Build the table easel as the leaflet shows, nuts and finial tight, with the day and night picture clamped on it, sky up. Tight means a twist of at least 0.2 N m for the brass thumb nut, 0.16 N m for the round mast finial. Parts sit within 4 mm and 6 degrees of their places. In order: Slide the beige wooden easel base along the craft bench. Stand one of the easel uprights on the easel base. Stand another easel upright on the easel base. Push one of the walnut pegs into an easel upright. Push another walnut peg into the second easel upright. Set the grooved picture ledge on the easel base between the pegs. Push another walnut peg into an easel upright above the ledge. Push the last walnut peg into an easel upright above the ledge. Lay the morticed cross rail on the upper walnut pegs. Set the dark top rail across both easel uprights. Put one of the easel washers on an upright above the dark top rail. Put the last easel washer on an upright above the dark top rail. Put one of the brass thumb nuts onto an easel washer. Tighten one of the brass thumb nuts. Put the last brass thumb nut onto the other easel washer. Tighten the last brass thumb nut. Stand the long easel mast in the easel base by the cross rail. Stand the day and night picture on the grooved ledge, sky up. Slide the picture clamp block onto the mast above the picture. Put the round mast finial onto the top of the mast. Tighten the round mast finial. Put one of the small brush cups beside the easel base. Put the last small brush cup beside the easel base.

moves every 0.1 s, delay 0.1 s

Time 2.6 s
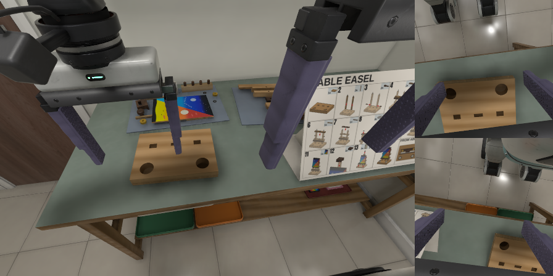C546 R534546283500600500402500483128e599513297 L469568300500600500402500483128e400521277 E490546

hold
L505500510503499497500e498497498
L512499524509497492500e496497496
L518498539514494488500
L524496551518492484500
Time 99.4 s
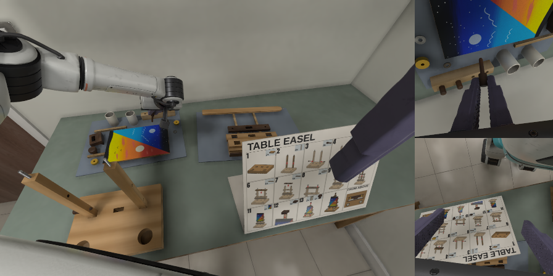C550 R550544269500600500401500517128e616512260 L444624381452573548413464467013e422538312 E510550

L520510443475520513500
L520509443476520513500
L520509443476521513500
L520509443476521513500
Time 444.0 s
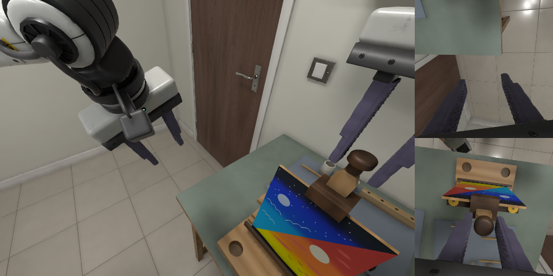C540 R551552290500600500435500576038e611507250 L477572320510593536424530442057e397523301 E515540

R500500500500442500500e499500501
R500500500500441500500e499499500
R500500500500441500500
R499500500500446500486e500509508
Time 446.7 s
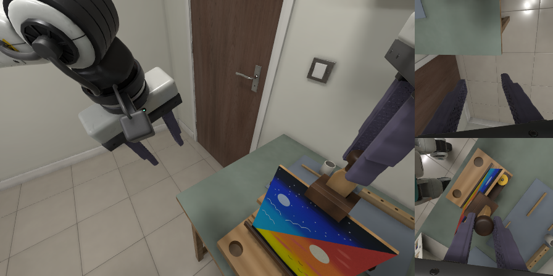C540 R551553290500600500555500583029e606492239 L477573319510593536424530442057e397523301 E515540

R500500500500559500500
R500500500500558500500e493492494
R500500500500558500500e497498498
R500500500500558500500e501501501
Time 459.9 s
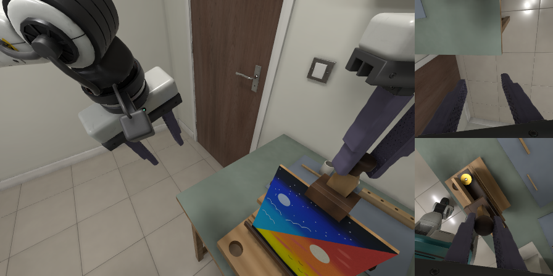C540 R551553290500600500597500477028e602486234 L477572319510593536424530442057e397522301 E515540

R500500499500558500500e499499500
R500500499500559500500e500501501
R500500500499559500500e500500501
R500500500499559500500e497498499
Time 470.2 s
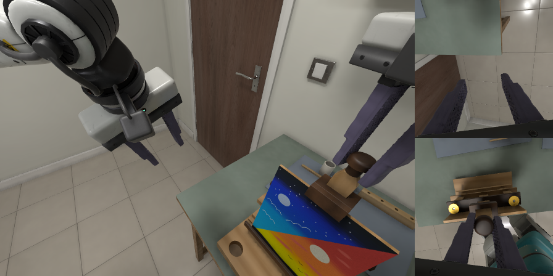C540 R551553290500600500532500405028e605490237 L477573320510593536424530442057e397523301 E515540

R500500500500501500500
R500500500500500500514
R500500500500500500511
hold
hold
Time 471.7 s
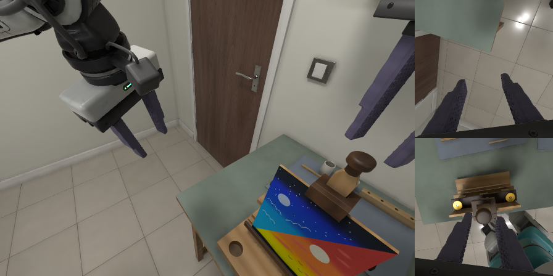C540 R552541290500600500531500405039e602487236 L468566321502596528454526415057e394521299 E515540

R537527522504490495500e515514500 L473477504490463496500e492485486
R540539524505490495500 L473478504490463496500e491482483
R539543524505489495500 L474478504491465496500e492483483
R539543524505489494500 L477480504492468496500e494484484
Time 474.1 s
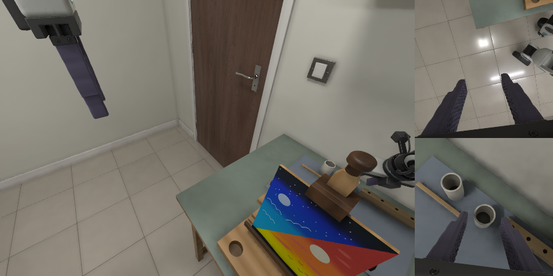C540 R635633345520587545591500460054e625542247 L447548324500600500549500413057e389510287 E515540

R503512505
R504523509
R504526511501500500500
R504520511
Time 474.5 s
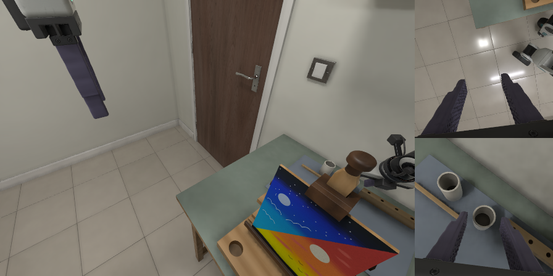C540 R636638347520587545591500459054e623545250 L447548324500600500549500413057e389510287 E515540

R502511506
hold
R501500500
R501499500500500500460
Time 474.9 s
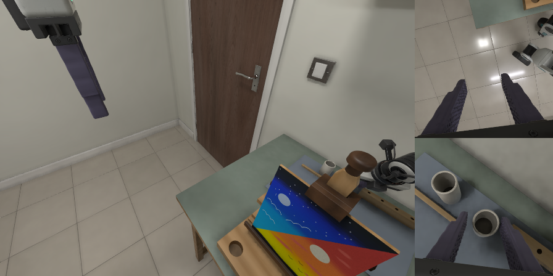C540 R637644350520586546591500459054e621549253 L447548324500600500549500413057e389510287 E515540

R501500500500500500460
R500500500500501500460
R500500500
hold
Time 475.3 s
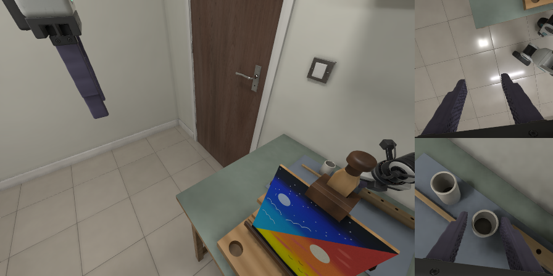C540 R638644350520586546591500459054e621549253 L447548324500600500549500413057e389510287 E515540

R500500500500500500461
hold
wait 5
R500488500e501489500
R500476500e503484496
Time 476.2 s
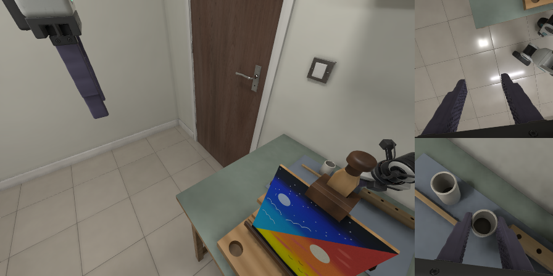C540 R637644350521586546591500459039e621549253 L447548324500600500549500413057e389510287 E515540

R500469500
R500467500
R500468500
R499473500
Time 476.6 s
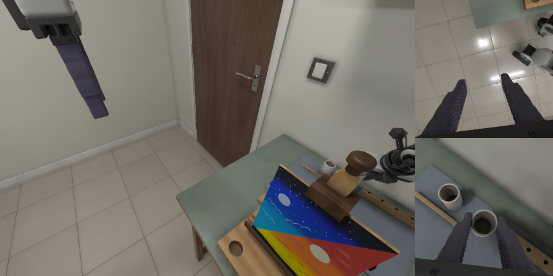C540 R638631350521586546591500459039e623542250 L447548324500600500549500413057e389510287 E515540

R499484500
R500495500
hold
hold
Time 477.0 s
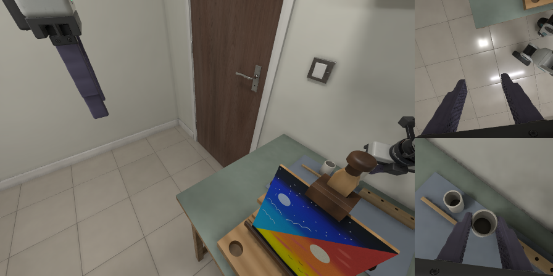C540 R637624350520586546591500459039e624539249 L447548324500600500549500413057e389510287 E515540

hold
B500500495
B500500485
R501500500 B500500474
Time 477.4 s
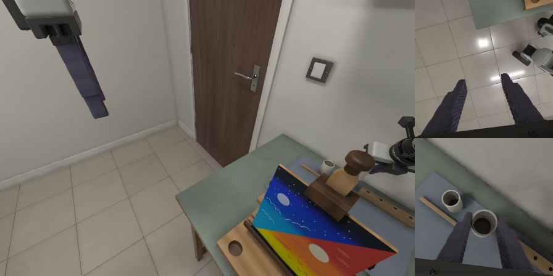C540 R637624350521586546591500459039e624539249 L447548324500600500549500413057e388510286 E515540

R502500499 B500500464
L501500500 B500500455
R501500499 B500500446
L501500500 B500500439
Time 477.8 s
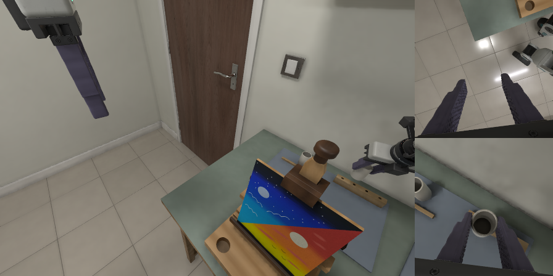C540 R638624350521586546591500459039e623539251 L447548324500600500549500413057e387510285 E515540

B500500433
R500500499 L501500500 B500500428
B500500424
B500500422
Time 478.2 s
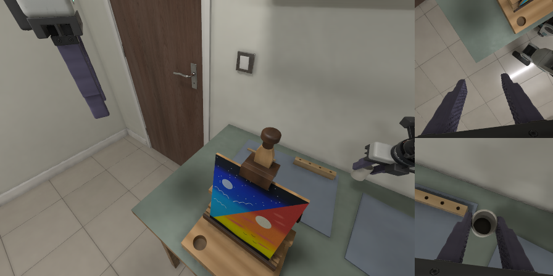C540 R638624349521586546591500459039e623539252 L448548324500600500549500413057e387510284 E515540

B500500422
B500500423
B500500426
B500500430
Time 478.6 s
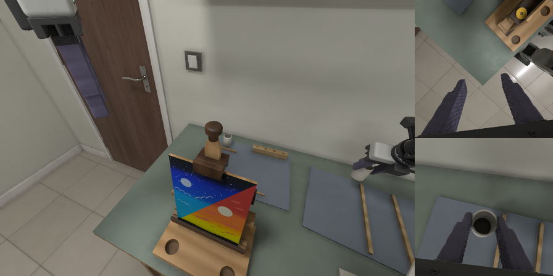C540 R638624349520586546591501459039e623539252 L448548324500600500549500413057e387509284 E515540

B500500435
B500500441
B500500449
R499500501 B500500458
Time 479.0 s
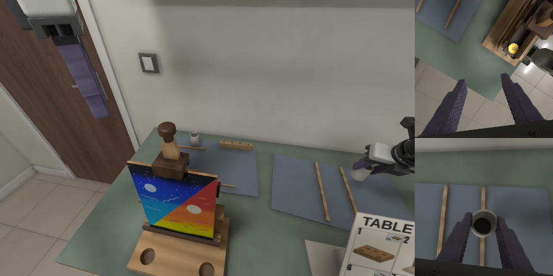C540 R638624350520586546591501459039e623539251 L448548324500600500549500413057e387509285 E515540

L499500500 B500500468
R499499501 B500500478
B500500488
R499499501 L499500500
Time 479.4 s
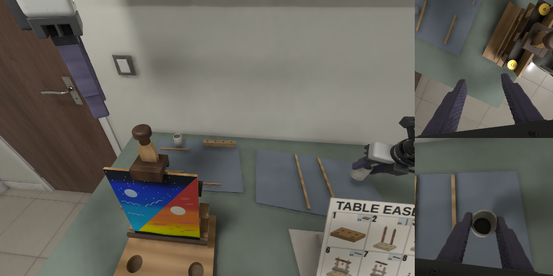C540 R638624350520586546591501459039e624539249 L448548324500600500549500413057e388510287 E515540

R499500501
L499500500
hold
hold
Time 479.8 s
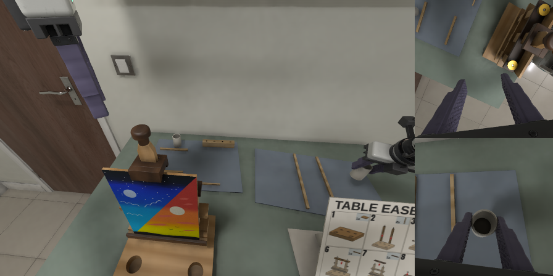C540 R637624350521586546591500459039e624539249 L447548324500600500549500413057e389510287 E515540

R500500500 E500502
E500514
E500532
E500543
E500535
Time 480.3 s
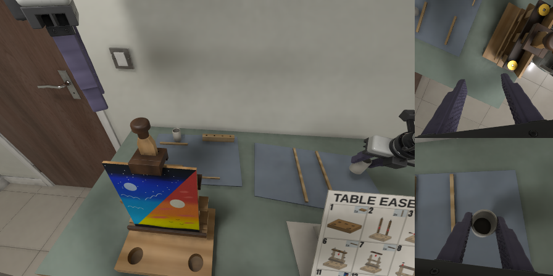C543 R637623350521586546591500459039e624538249 L447547324500600500549500413057e389509287 E515543

hold
hold
hold
hold
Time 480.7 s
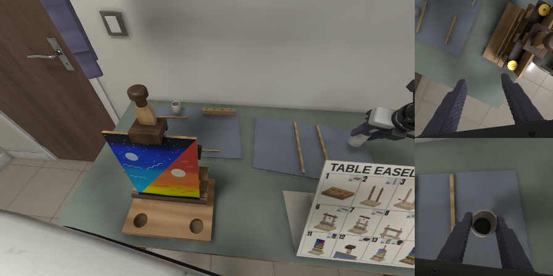C550 R637621351520586546591500459039e624536250 L447544325500600500549500413057e389506288 E515550

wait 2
R489489495500496500500
R477477490500491500500
R467467485500488500500
R461462482499486500500
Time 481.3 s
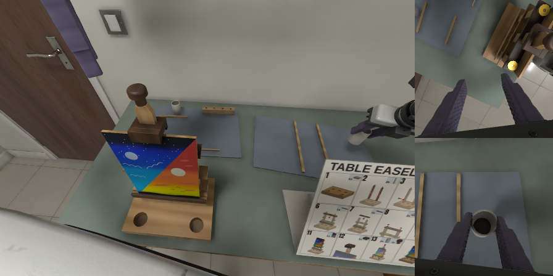C550 R632616349518586548594500465039e625533246 L447544325500600500549500413057e389506288 E515550

R457460480499484500500
R455461479499483501500
R452465478499482501500e504488481
R449469477499481501500e503489483
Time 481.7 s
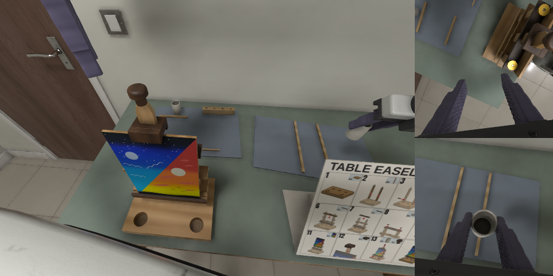C550 R615599341507586550599500487039e629527235 L447544325500600500549500413057e389506288 E515550

R446475476499480500500e502493488
R444481475499479500500e501495492
R443487475499479501500e500496496
R442491474499478501500e499496499
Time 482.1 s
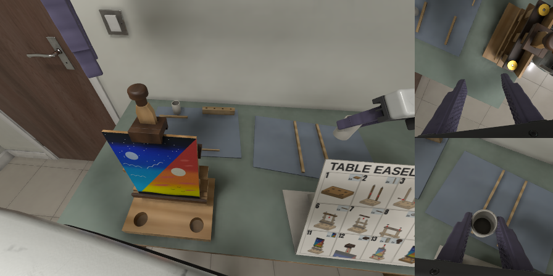C550 R592587330493586550599499516039e630524229 L447544325500600500549500413057e389506288 E515550

R441497473500478501500e498497503
R440500474500478501500e497496508
R441501474499478501500e495495513
R441502473499478501500e493494517
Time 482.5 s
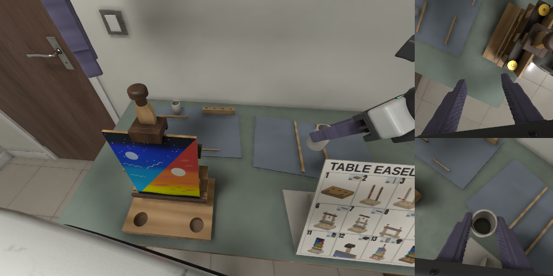C550 R566585319477586545588499547039e629522231 L447544325500600500549500413057e389506288 E515550

R441505473500478501500
R443509473500479500500
R444514473500479500500
R445518474500479501500e483499533
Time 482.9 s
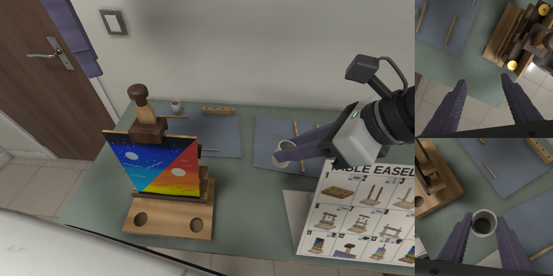C550 R541587307464587535568499573039e625519240 L447545325500600500549500413057e389506288 E515550

R448524475500480501500e479501536
R451529476499481501500e475506539
R453535477500483501500
R456539479500484501500
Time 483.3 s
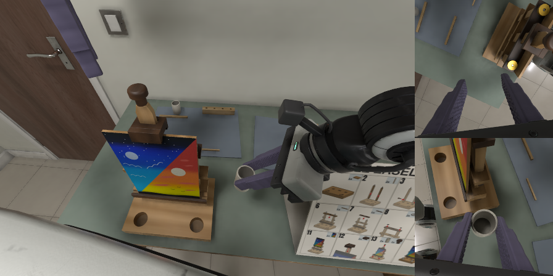C550 R517597295455587522543500590039e616519256 L447544325500600500549500413057e389506288 E515550

R458541480500484501500
R461542481500485500500
R466543483500487500500e467529529
R471542486501489501500e471530522
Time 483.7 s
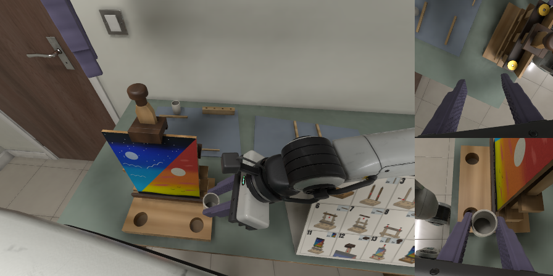C550 R499615286451587510520500598039e601530273 L447544325500600500549500413057e389506288 E515550

R483536492501494501500e480527513
R494527497500498500500
R499515500
R500505501
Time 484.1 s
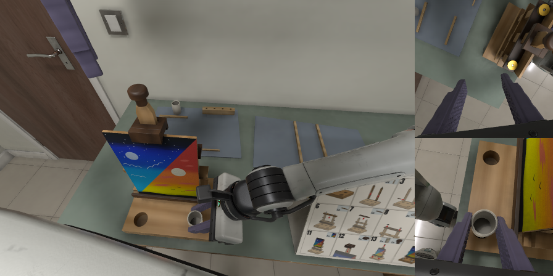C550 R490631282450586504509500600039e592541280 L447545325500600500549500413057e389506288 E515550

hold
hold
R501501501
R502502502
R502503502
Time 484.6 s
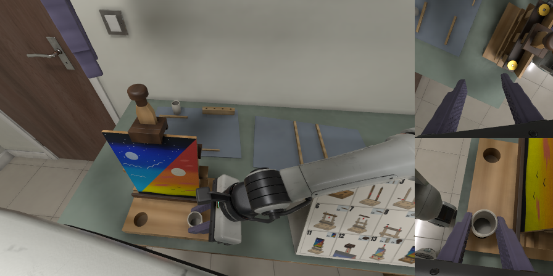C550 R490632282450586504509500600039e592542280 L447545325500600500549500413057e389506288 E515550

R502504501500500499500
R501505500
R500505500
R500505500
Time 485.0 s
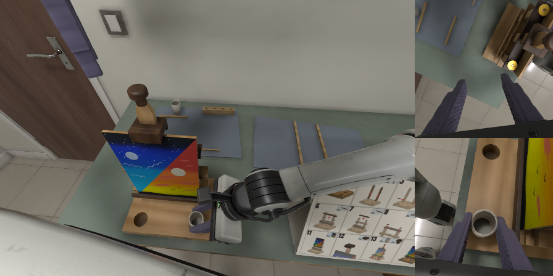C550 R491634282450587504509500600039e592543280 L447545325500600500549500413057e389506288 E515550

R500505500
R500500500
hold
hold
